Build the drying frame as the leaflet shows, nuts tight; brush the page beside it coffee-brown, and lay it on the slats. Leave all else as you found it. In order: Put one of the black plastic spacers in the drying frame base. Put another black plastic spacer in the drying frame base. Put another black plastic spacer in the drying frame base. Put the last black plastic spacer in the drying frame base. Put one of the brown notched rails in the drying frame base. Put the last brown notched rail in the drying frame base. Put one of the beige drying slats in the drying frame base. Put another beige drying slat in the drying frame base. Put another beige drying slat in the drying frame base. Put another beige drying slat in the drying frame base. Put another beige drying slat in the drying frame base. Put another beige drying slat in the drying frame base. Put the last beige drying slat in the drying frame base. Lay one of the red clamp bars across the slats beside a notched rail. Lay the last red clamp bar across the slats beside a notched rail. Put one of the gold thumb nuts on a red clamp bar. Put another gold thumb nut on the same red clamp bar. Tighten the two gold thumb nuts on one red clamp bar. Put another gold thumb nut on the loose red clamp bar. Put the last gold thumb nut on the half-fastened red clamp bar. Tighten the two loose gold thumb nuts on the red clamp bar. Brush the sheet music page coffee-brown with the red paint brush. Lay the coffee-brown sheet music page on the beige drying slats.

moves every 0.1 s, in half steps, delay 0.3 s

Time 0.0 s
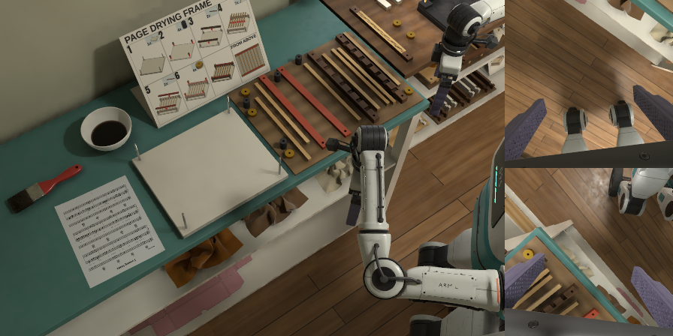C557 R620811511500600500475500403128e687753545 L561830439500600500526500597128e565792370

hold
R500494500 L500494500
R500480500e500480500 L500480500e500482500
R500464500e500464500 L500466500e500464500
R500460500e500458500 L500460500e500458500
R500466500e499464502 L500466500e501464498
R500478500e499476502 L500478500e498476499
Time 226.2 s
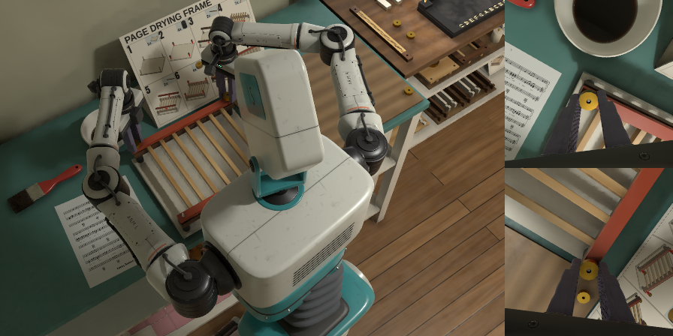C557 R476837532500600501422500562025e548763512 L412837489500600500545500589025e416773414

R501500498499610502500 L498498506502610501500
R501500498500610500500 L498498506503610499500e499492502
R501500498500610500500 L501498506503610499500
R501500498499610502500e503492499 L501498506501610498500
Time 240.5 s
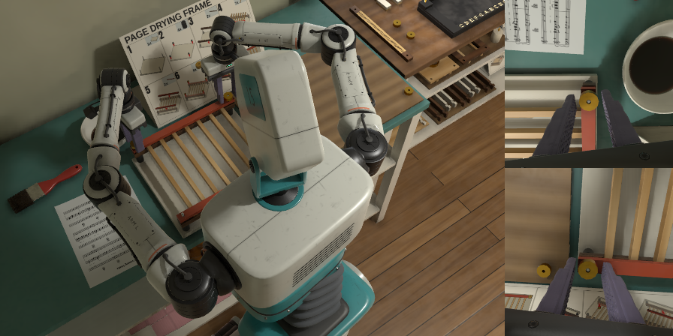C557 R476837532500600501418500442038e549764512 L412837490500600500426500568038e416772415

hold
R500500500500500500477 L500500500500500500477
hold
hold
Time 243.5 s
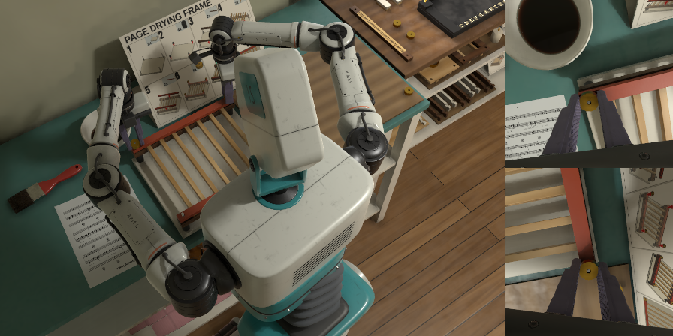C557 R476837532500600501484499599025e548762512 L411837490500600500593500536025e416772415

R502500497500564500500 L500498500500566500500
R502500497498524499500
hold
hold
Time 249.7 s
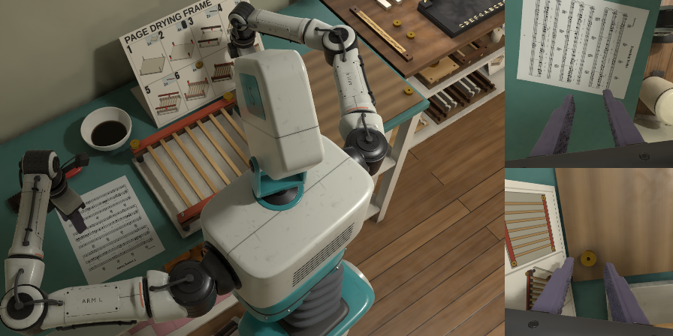C557 R489844553500600500532500405045e550765512 L385821418500600501577501436042e390767345

R500502500
R500512500
R500528500
R499544502
R499556502
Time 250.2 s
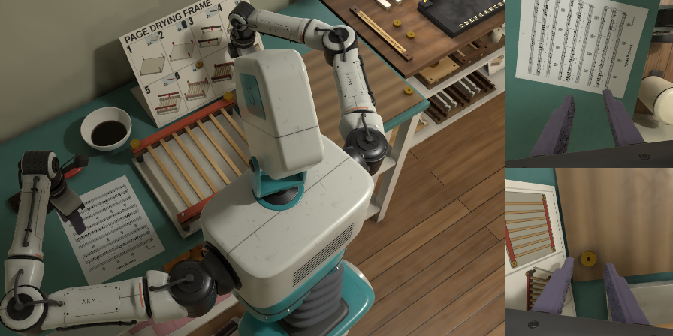C557 R489844553500600500532500405045e550765512 L385821418500600500577500436042e390767344

R500550500e494514498
R501536498
R500516500
R498506499499498502500
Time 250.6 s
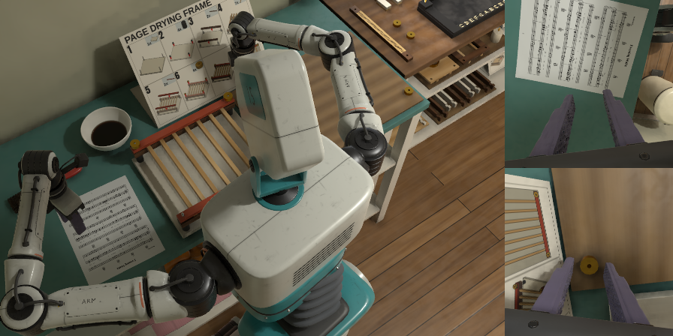C557 R489854553501600500532500405045e549769512 L385821418500600500576500436042e390767344

hold
R500500500500500500500
R500500500500500500473
hold
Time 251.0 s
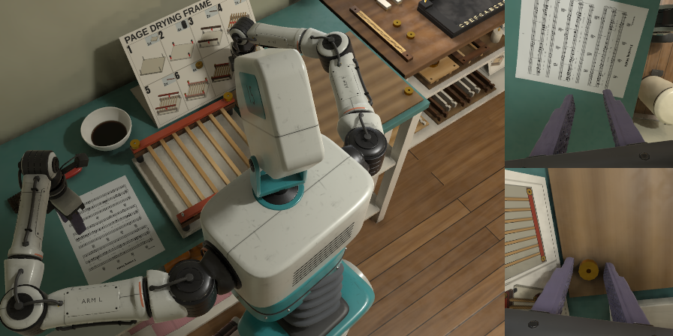C557 R488858553500600500533500406045e548770512 L385821418500600500576500436042e390767344

hold
hold
hold
hold
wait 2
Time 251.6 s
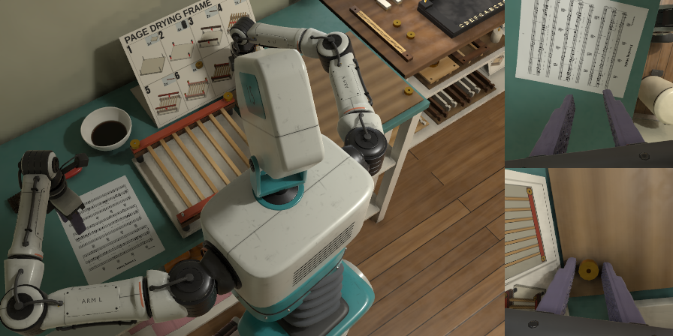C557 R488858553500600500533500406028e548770512 L385821418500600500576500436042e390767344

R500482500
R500460500
R500430500500494500500
R499408497500486500500
R495402482500478500500
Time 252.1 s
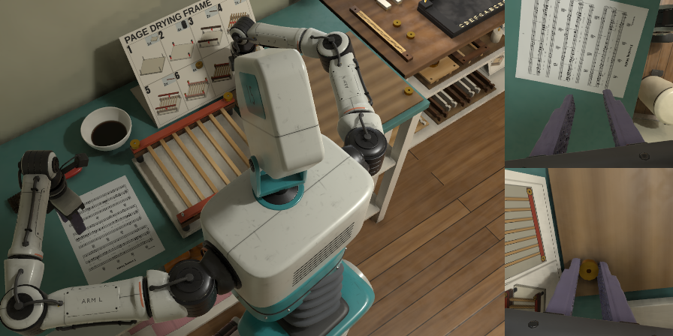C557 R488856553500600500533500406026e548770512 L385821418500600500576500436042e390767344

R487412461498470499500
R478438435498466499500
R470464414500468500500
R466484402500470500500
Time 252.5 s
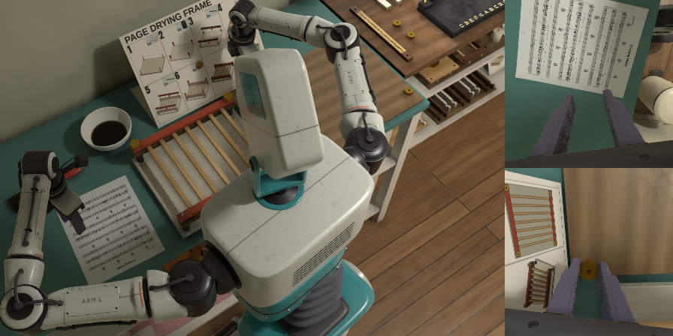C557 R488839552499600500542500409026e552762512 L385821418500600500576500436042e390767344

R465494396498470499500
R463500395498472499500
R463502395498472499500e476488496
R463500395497472501500e470486495
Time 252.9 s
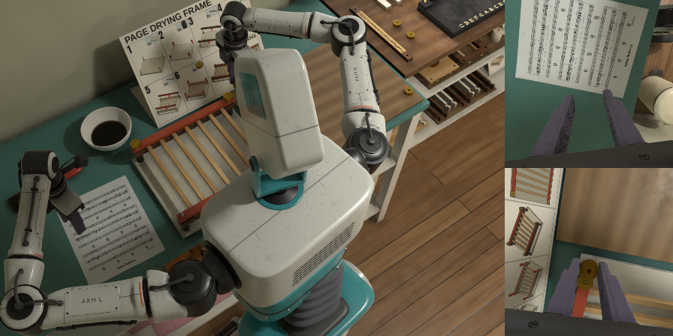C557 R482829535499600501563501422026e554756511 L385821418500600500576500436042e390767344

R465500393497472501500
R465500393497472501500
R463500395500472500500
R463500395500472500500
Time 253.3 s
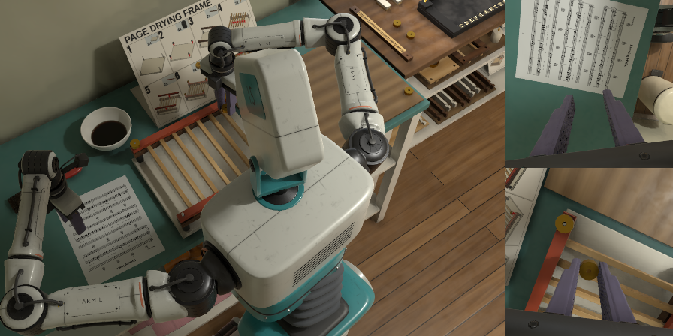C557 R475829512500600500578500437026e550754511 L385821418500600500576500436042e390767344

R463500395498472499500
R465500396497472501500
R465500396499470502500
R465500396499470502500
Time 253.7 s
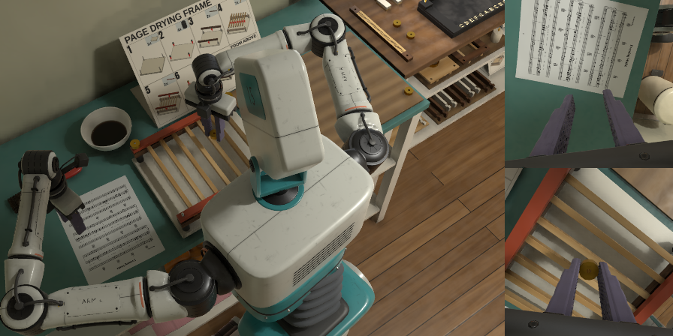C557 R467829488500600501589500455026e539752508 L385821418500600500576500436042e390767344

R463500395498472499500
R463500395498472499500
R465500396499472502500
R466502402499470502500
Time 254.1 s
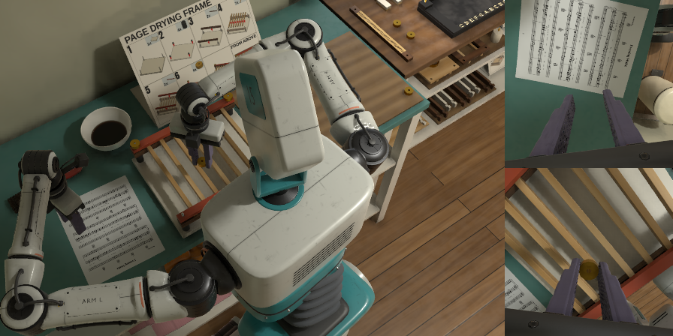C557 R460829465500600500597500476026e524752503 L385821418500600500576500436042e390767344

R470506411499470502500
R478512435499480502500
R487516461499492502500
R494510484
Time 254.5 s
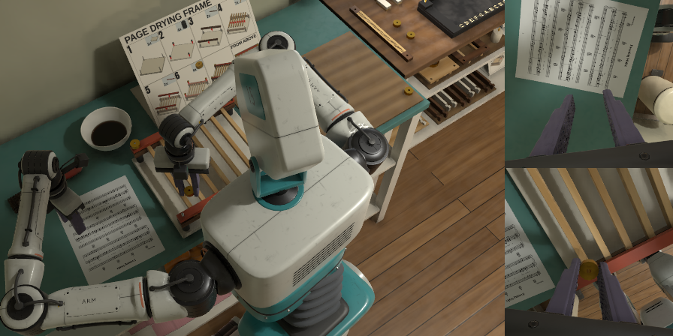C557 R453829443501600500600499498026e508752492 L385821418500600500576500436042e390767344

hold
R500500500
hold
hold
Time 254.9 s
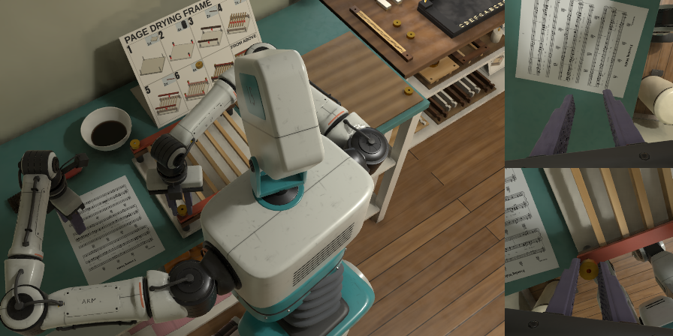C557 R449832433500600500600500507026e501753486 L385821418500600500576500436042e390767344

R501504498
R501510498
R501516498
R501518498
R500516500
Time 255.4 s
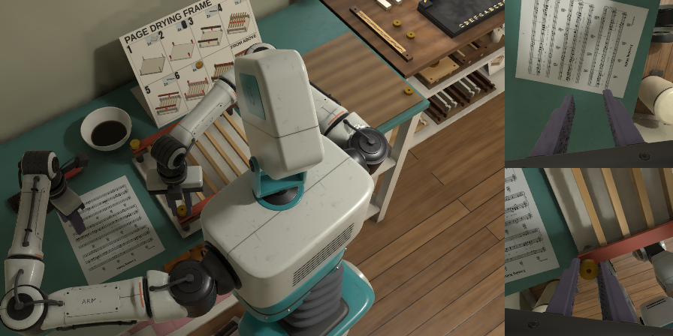C557 R449832433500600500600500507026e501754486 L385821418500600500576500436042e390767344

R500522500
hold
hold
R501514503501500498490
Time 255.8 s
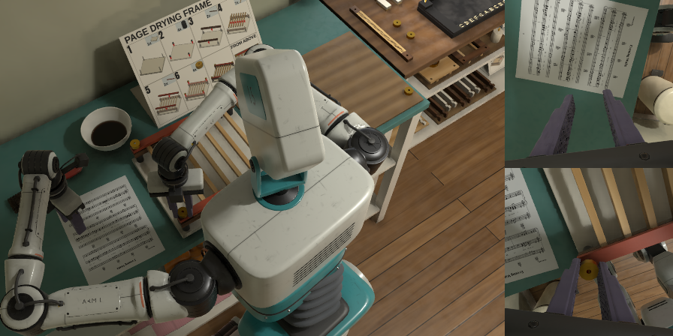C557 R449834433500600500600500507025e501755486 L385821418500600500576500436042e390767344

hold
hold
hold
hold
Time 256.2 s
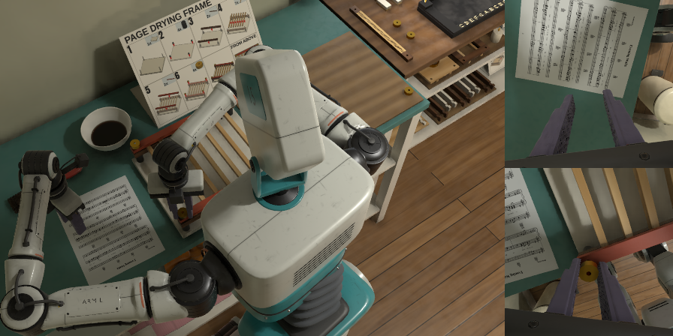C557 R449835432500600500600500507025e501755486 L385821418500600500576500436042e390767344

hold
R501504503
R501496503498500499500
R501494503493500500500
R499492502486500500500
R496494502482500498500
R496498502482500498500
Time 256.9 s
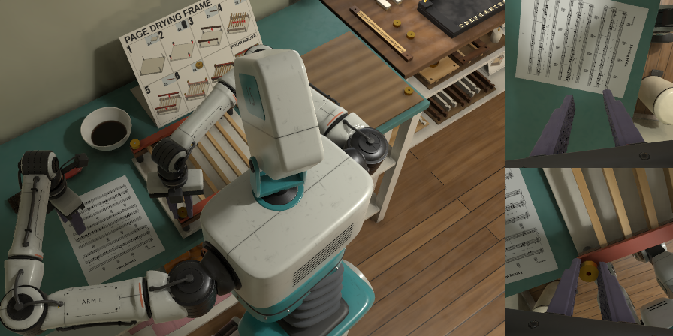C557 R449835433500600499600500507025e501755486 L384821418500600500576500436042e390767344

R497500501488500500500
hold
hold
hold
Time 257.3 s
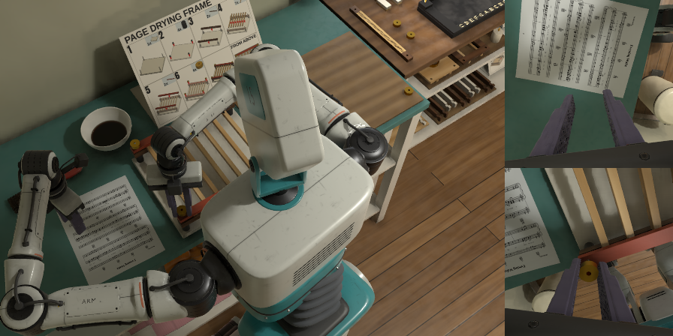C557 R449834433501599487600500507025e504759491 L385821418500600500576500436042e390767344

hold
R500506500
R500512500
R500516500
R500514500
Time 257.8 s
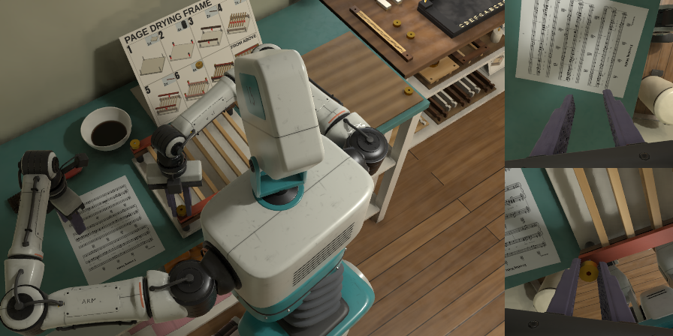C557 R449834433501599486600500507025e505759491 L385821418500600500576500436042e390767344

R500508500
hold
hold
R500500500500500500517
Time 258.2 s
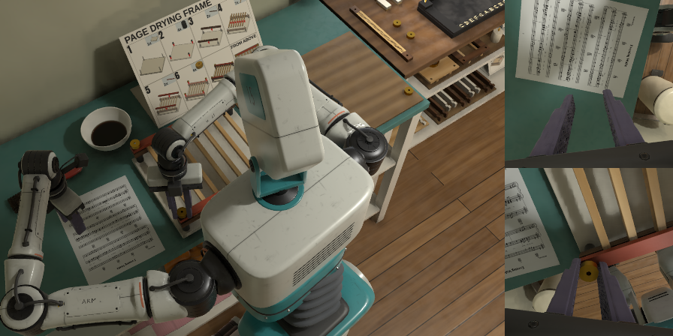C557 R449837433501599486600500507025e504761491 L385821418500600500576500436042e390767344

hold
hold
R500500500
hold
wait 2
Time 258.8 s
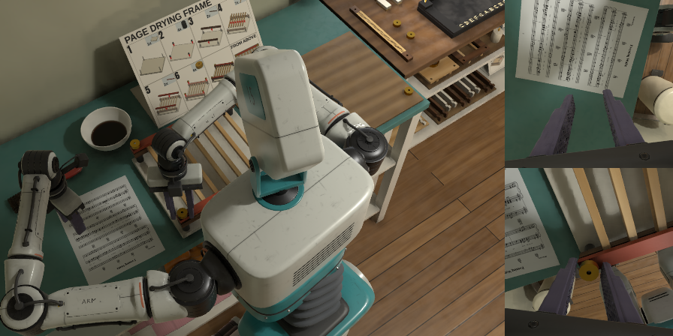C557 R449837433501599486600500507042e504761491 L385821418500600500576500436042e390767344

hold
R502486501 L500500500500458500500
R507468504500496500505 L500500500500418500500
R522456514502484501500 L500500500500404500500
R539454525503474499500 L500500500500402500500
R561468542503470499497 L500500500500402500500e501492498
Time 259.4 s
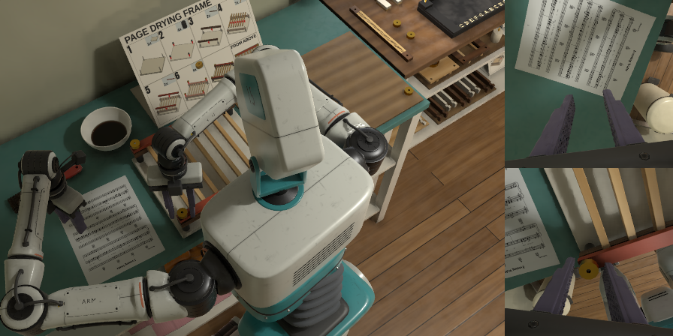C557 R449835433501599486600500508042e505760491 L385821418500600500588500453042e390767344

R579484554501468498500e569484545 L500500500500402500500
R587496561500468500500e583492549 L500498500500402500500
R589500561502468501507e588502545 L502500501500402500500
R591502562503468499500 L500502500500404500500
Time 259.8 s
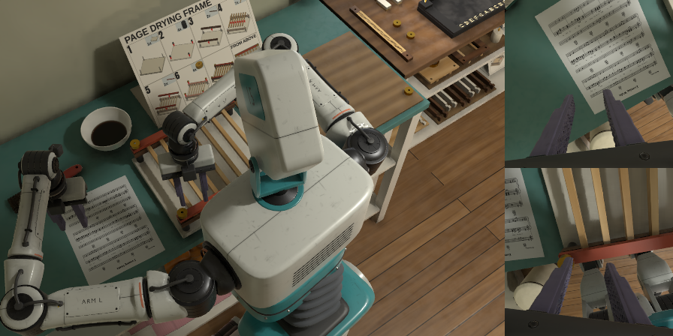C557 R459827440503599488596500527047e512756496 L384821418500600500597500524042e390767344

R590500563504468498500 L500500500500410500500
R590500563501468498500 L500500500500442500500
R591500562501468498500 L500500500
R591502562503468499500
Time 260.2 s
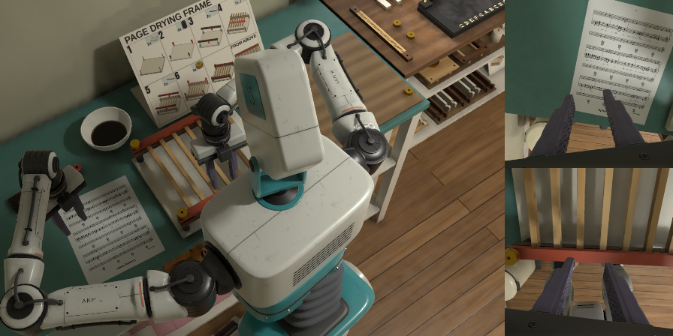C557 R478827454504599490587501549044e531755507 L385821418500600500556500583042e390766344

R588502562503468499500
R588500562501468498500
R590500563501468498500e616510483
R590500563503468499500e614510472
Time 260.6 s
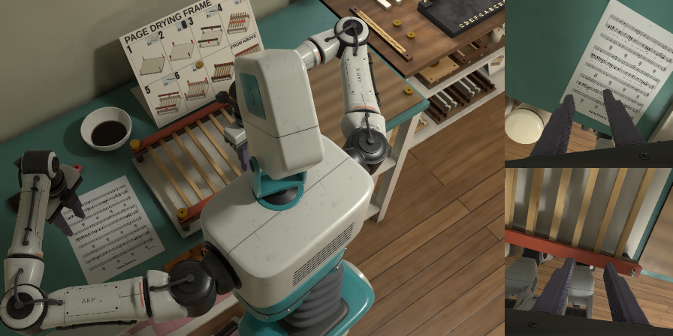C557 R498827468506600493573501568044e555758512 L384821418500600500541500591042e390766344

R589500561503468499500
R588500562502468501500
R590500563502468501500
R590500563503468499500
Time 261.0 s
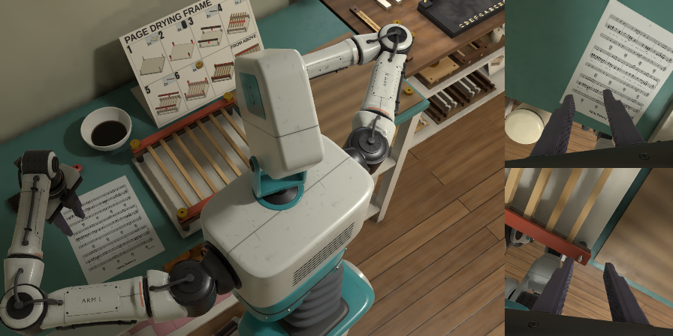C557 R517827481506600495554500584044e581761508 L385821418500600500542500591042e390766344

R588500562503468499500
R588500562501468498500
R588500562500468500500
R588500562502468501500
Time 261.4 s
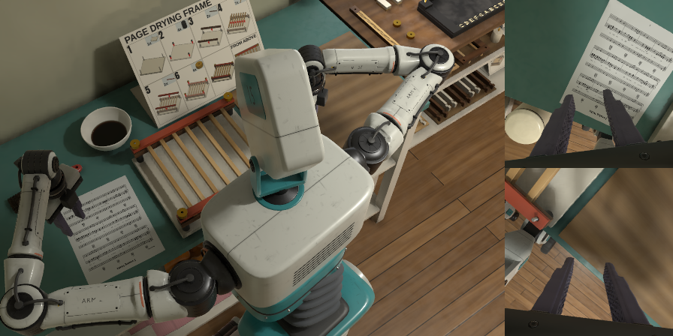C557 R536827495506600498533500595044e605766496 L385821418500600500542500591042e390766344

R588500562502468501500e541518441
R590500563503468499500e533518450
R587500564502468501500e526514457
R587500564500468500500e519510467
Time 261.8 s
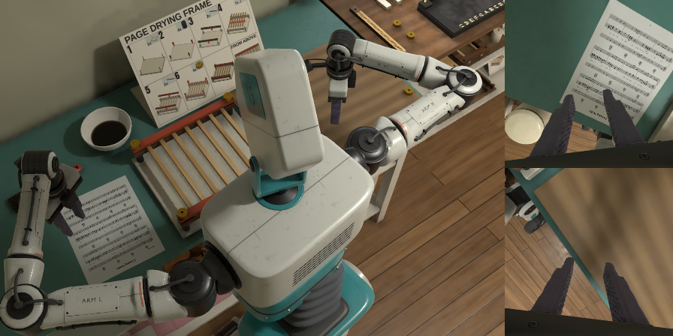C557 R555827509505600499509500600044e619770481 L385821418500600500542500591042e390766344

R588500562500468500500e514506475
R588500562502468501500e509502482
R588500562503468499500e505504489
R587500564503468499500e499500502
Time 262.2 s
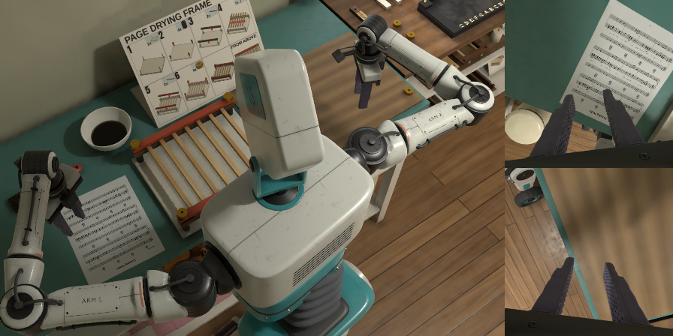C557 R574827522503600500485501599044e625773472 L385821418500600500542500591042e390766344

R587500564500468500500e495494511
R586502563500466500500e491496518
R584504562502466501500
R577516557502466501500
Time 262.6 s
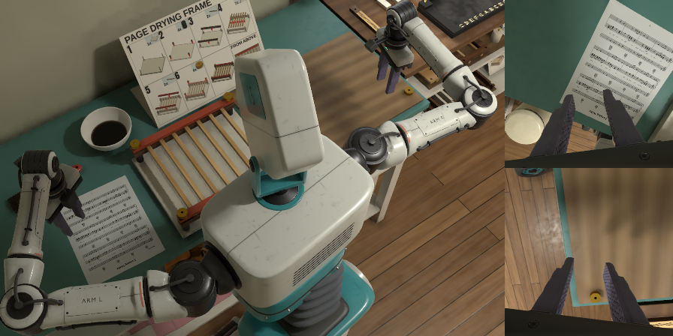C557 R594827536502600501462500593044e627773469 L385821418500600500542500591042e390766344

R565532550501466498500
R549554539501466498500
R533566526501468498500
R516558515501476498500
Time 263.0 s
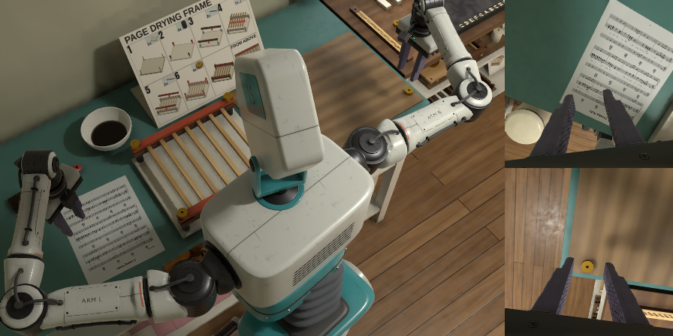C557 R611830548500600500440500580044e624772474 L385821418500600500542500591042e390766344

R503542507501486498500
R498522503
R499506502502500501500
hold
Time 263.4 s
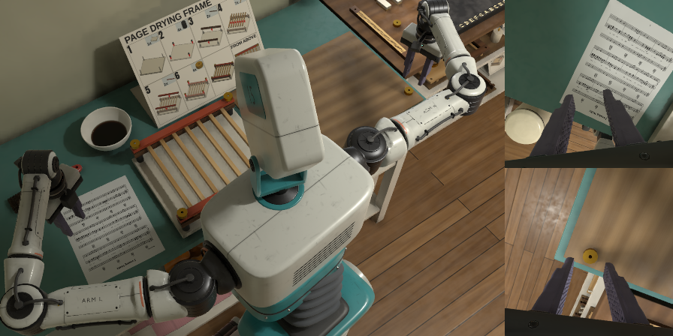C557 R618842553500600499425500567044e622771478 L385821418500600500542500591042e390766344

hold
hold
hold
R497514501
